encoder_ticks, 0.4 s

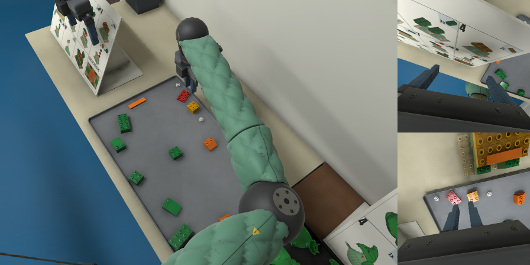R joints 75 9 -82 77 -106 91 -106, 836 159 872, 0 0 -100, -14 -99 0, 22. L joints 67 73 -63 114 85 -97 40, 671 466 996, 0 0 -100, 0 -100 0, 110. Torso joints 665. Camera 383 -284 1594, 41 35 -84, 71 -70 5
2906,2148,1112,2920,844,3088,848,22,2813,2875,1326,3347,3020,947,2499,110,665

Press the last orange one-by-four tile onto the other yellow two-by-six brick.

2884,2109,1101,2979,827,3095,932,22,2813,2874,1326,3347,3020,947,2499,110,665
